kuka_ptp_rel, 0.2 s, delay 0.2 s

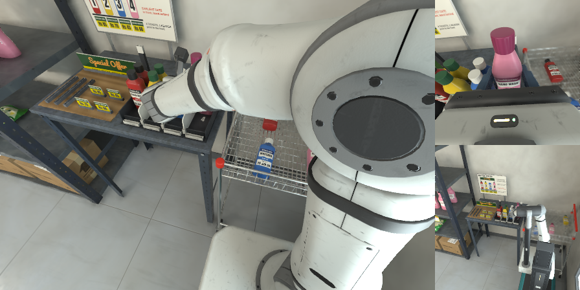R joints -60 10 118 -89 53 122, 477 364 1061, 93 0 -38, 0 -100 0, 58. Torso joints 389. Base. Camera -4 170 1413, 59 16 -79, 27 -96 0

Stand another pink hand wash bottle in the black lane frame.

PTP_REL {A1 0.20, A2 1.43, A3 0.93, A4 -2.31, A5 0.06, A6 3.30}
GRIP(47.5)
